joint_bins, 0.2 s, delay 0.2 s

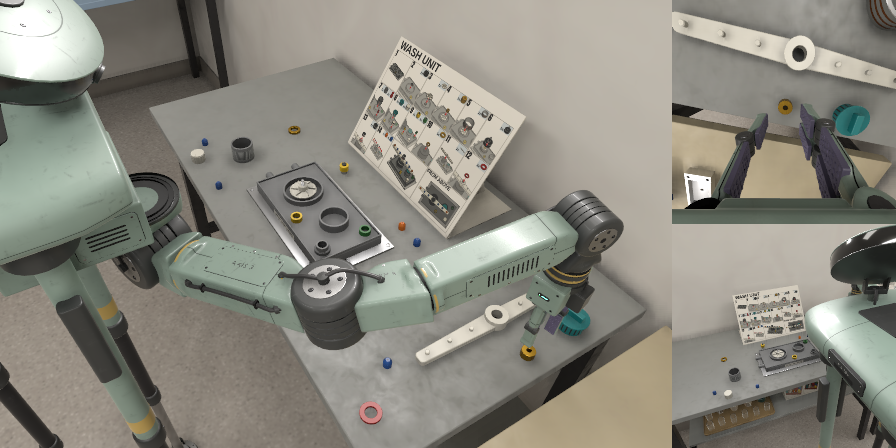R joints 66 102 -85 54 -83 101 -113, 739 -409 84, 0 1 -100, 98 21 0, 41. Torso joints 617. Base. Camera 189 -690 824, 36 63 -69, 87 -50 0

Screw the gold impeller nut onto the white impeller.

129 126 127 130 127 126 129 87 128 128 128 128
